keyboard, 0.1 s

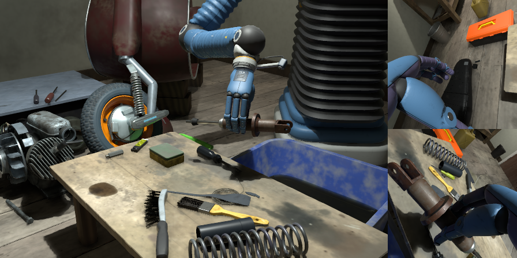R 131 400 1006, 0 100 -1, -35 -1 -94, 24, tips 14 23 147, 21 62 144, 6 62 144, -10 66 139. L 484 117 788, 0 100 0, 10 0 99, 116, tips 15 27 139, 23 -111 142, 6 -111 142, -11 -112 137. Camera 770, 0 38 93, 100 1 0

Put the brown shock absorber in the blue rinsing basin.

R> d20 f6 w7 x15
